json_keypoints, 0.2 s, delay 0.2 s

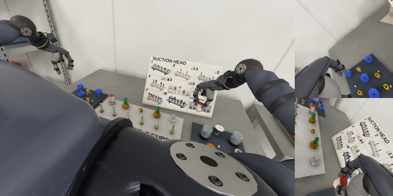R 554 -296 160, 0 0 -100, 66 75 0, 16, tips 15 30 125, 23 60 126, 6 62 125, -10 42 58, -22 41 52. L 506 380 205, 0 0 -100, -100 2 0, 52, tips 15 -13 124, 24 -80 125, 6 -80 125, -10 -40 66, -21 -39 60. Base. Camera 20 -189 489, 81 21 -55, 30 -95 8
{"right": {"points": [554.1, -295.1, 279.8, 542.2, -309.3, 159.9, 566.1, -282.0, 159.8], "thumb": [14.7, 29.6, 124.5], "index": [23.4, 59.8, 125.6], "middle": [5.8, 62.0, 125.1], "ring": [-9.6, 41.8, 57.9], "little": [-21.6, 41.1, 52.2]}, "left": {"points": [506.3, 379.4, 324.5, 470.4, 380.3, 204.5, 542.0, 378.9, 204.5], "thumb": [15.1, -13.4, 124.4], "index": [23.6, -79.8, 125.4], "middle": [6.1, -80.2, 125.4], "ring": [-9.9, -40.0, 66.2], "little": [-21.1, -39.1, 59.6]}, "base": [0.0, 0.0, 0.000]}

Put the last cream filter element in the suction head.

{"right": {"points": [525.7, -204.8, 274.7, 518.6, -212.9, 154.7, 532.4, -197.2, 154.6], "thumb": [15.7, 39.1, 121.5], "index": [22.4, 54.8, 123.6], "middle": [5.8, 57.5, 123.1], "ring": [-10.2, 42.8, 56.4], "little": [-21.5, 41.6, 51.6]}, "left": {"points": [506.5, 379.3, 324.5, 470.7, 380.2, 204.5, 542.3, 378.8, 204.4], "thumb": [15.2, -13.3, 124.4], "index": [23.8, -79.7, 125.6], "middle": [6.0, -80.4, 125.4], "ring": [-10.0, -40.1, 66.8], "little": [-21.6, -39.1, 59.7]}}
